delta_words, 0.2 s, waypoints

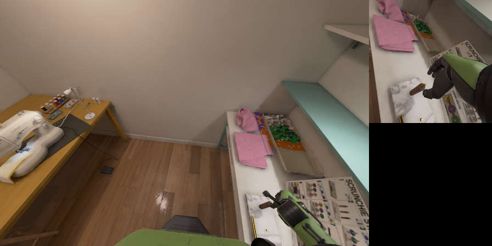R 450 711 118, 1 100 -1, 84 -1 54, 45, tips 15 17 124, 24 76 126, 6 77 125, -10 40 66. Base. Head 5 48. Camera 1652, 0 74 67, 100 0 0

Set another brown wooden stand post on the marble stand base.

R down 1 tipaway 0t500500500i500500500m500500500r500500500 B480500504 E500501
